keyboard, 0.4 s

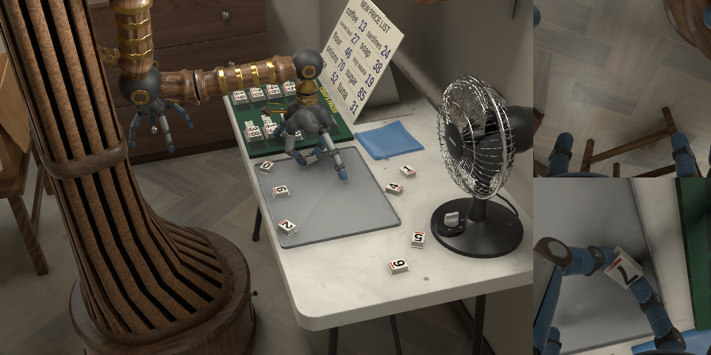R 35 1004 1480, -3 100 4, 78 0 62, 30, tips 0 -24 178, 136 0 166, 0 25 178, -136 0 165. L -477 1207 1982, 0 100 0, 44 0 -90, 195, tips 0 110 179, 110 0 179, 0 -110 179, -110 0 179. Base. Camera 1774, -5 58 81, 100 8 0

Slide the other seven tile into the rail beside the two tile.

R> r21 w2 e1 x15 thumb 0 -1 1 index -7 0 5 middle 0 1 1 ring 9 0 5
